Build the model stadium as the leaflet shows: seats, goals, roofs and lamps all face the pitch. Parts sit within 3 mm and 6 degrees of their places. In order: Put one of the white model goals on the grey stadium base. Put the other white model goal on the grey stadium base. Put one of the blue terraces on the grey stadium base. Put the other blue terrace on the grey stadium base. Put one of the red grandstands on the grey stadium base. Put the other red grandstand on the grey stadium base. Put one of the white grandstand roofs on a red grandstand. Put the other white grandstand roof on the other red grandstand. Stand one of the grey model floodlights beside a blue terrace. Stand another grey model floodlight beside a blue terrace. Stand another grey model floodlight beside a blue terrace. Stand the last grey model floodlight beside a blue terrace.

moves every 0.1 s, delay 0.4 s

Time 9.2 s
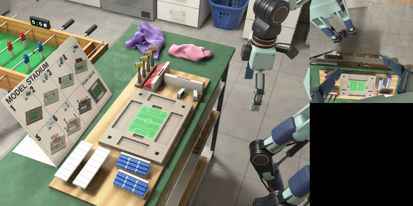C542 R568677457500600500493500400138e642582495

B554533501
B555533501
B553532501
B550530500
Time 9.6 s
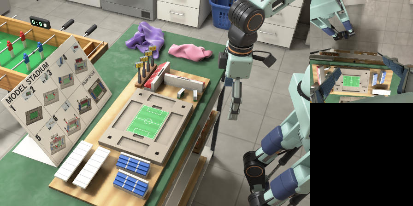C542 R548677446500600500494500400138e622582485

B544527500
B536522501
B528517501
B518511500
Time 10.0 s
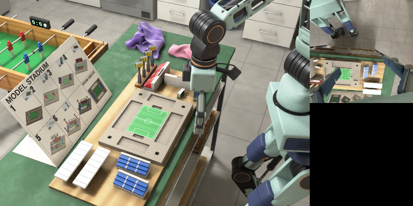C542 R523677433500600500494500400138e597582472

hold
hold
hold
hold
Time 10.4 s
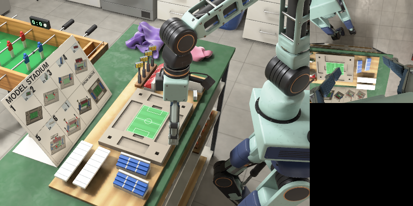C542 R510677426501600500494500400138e584582465

hold
hold
hold
R501503506500498500460
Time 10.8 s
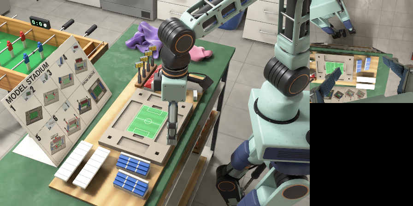C542 R510677426500600500494500400138e584582465

R502506514500496500460
R504510526500494500460
R506515536500491500460
R507519545500488500460
R507520550500487500460
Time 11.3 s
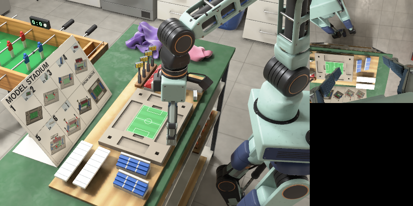C542 R510678428500600500496500400135e585581466

R507521552500487500460
R506520551501486500460
R506521550501486500467
R507521549501486500500
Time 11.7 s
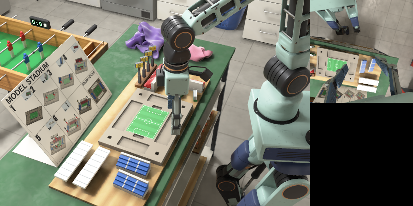C542 R513685445500600499511499401083e590581470

R508520549501486500500
R509519549501487500500
R509520550501487500500
R509521551501486500500
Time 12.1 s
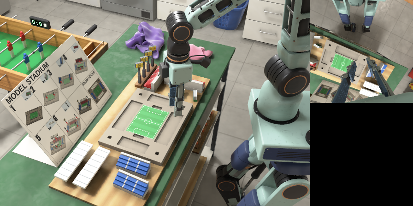C542 R515695467500600499532499405029e590580472

R507521551501486500500
R507521550501486500500
R507521551501486500500
R506520551501486501500
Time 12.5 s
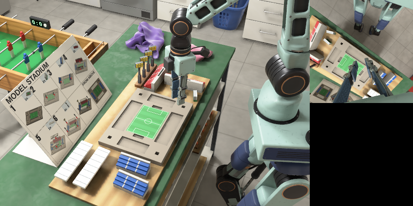C542 R519703489500600499550499414028e586581475

R506520551501486501500
R506520550501487500500
R505522544501488500500
R505525538501489500500
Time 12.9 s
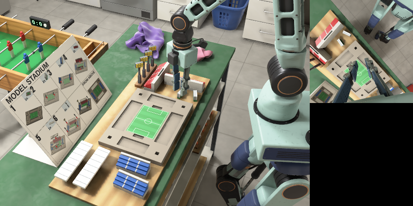C542 R522713511501600499567499426028e575584480

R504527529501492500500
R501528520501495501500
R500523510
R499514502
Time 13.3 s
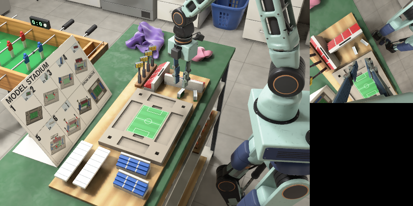C542 R524722532501600499580499440028e564589491

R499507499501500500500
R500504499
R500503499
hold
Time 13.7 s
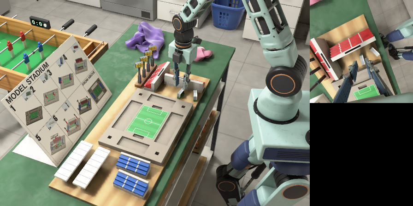C542 R525733539500600499584499446028e558594498

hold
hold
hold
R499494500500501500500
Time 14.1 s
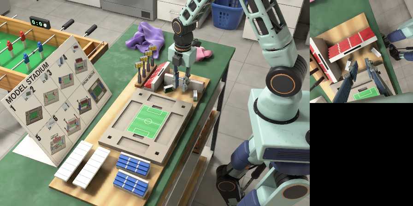C542 R524735539500600500584500446028e557595498

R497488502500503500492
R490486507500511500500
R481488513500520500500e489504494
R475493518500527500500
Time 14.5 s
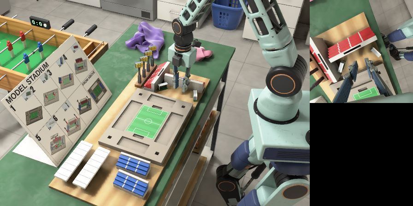C542 R524735539500600500584500445028e558594497

R472498520500530500500
R476505517500526500500
R482509513500519500500
R490511507500511500500
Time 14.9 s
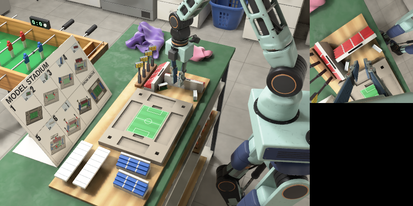C542 R518729543500600500570500428020e554596495

R497512503
R500508500
R500504500
hold
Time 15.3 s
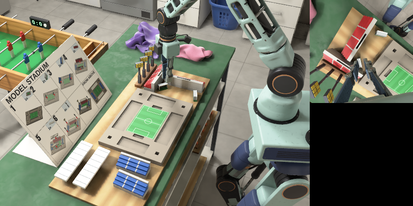C542 R509731549501600499541499409020e545602497

R500501500
hold
hold
R499505501500501501500
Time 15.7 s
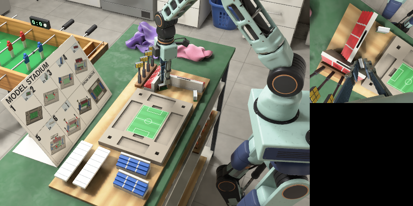C542 R509735550501600500540499408020e545604498

R498510501
R499512501
R500510501
hold
R500501500
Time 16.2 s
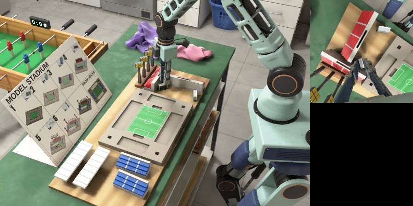C542 R508736550500600499539500408020e544605499

hold
R500500500500501500487
hold
hold
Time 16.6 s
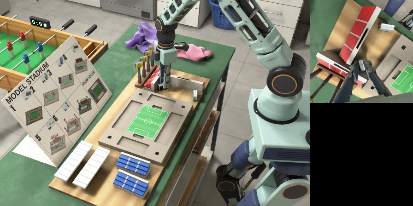C542 R508739550500600499539500408020e543606500

hold
hold
hold
hold
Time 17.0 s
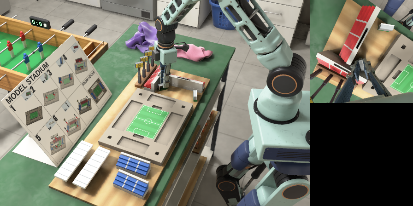C542 R508739550500600499538500408014e543606500

hold
R500493500
R500484499
R499471493500503501500
R497461486499508501500
R496462473497517502500
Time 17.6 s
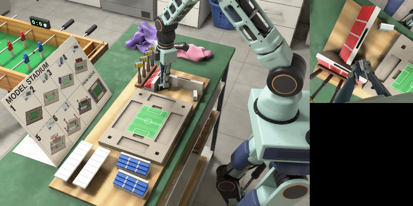C542 R508738550500600500538500408013e543605500

R494470460496525503500e519480470
R492482452495531504500e516484470
R490493449493533504500e513488475
R491505454493530504500
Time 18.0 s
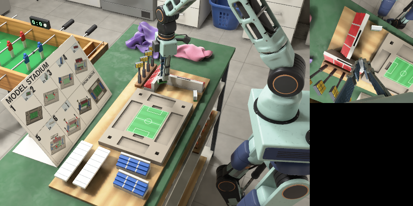C542 R507724543497600498525499403013e551597492

R492515461493525503500
R495523474495518502500
R498527486497510501500
R500522493498504500500
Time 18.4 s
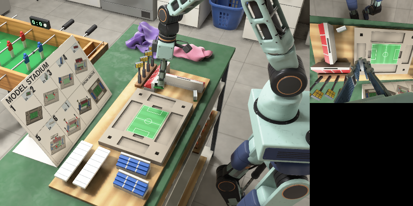C542 R504720522489599494479491403013e557591481

R500515498
R500508500
R500504500
hold
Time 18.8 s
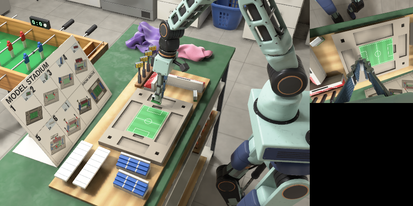C542 R502730514486599490462486409013e552594481

hold
hold
hold
R500501501
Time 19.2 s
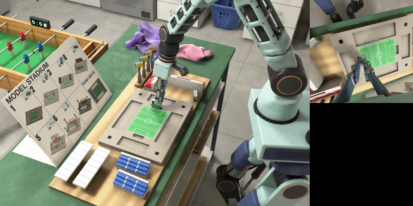C542 R502732514486599490462486409013e551595482

R501503502500501501500
R501504502499501502500
R501504502
R501504501
R501504501501500500500
R502502501502500499500
R502501500504500496500
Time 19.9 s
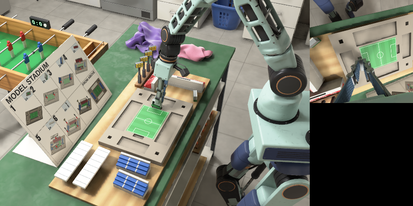C542 R503734515484598490461484409013e551595484

R502501499506500494500
R500502499505500492500
R498503499503500490500
R499504500502500492500
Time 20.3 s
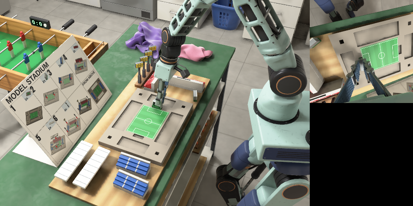C542 R503735515486599492461487409013e550596482

R500505500
R501503501
R501502501
hold
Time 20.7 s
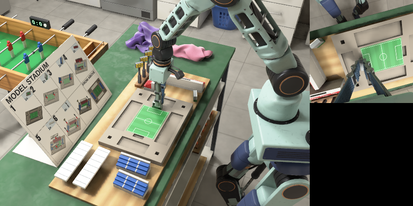C542 R502736514498600498460497408013e544600475

hold
R500500500500500500500
hold
hold
hold
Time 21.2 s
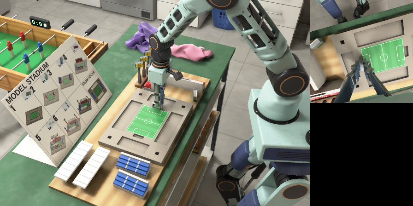C542 R502736514498600498460497408013e543600475

R500500500500500500514
R500500500500500500513
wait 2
R500499500
R500494501
R502489502500501500500
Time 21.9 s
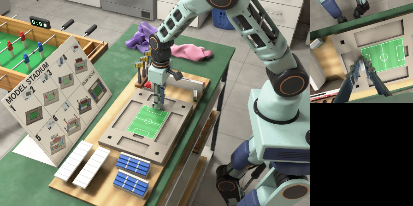C542 R502736514498600498460497409026e543600475

R508485505500507500500
R516485509500514500505
R525489513500522499500
R533494517500529499500
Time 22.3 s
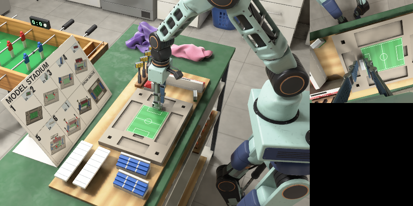C542 R503734515498600498459497409026e545599475

R538498519500534499497
R540500521500536499500
R540501521500535499500
R537501520500533499500e500500503
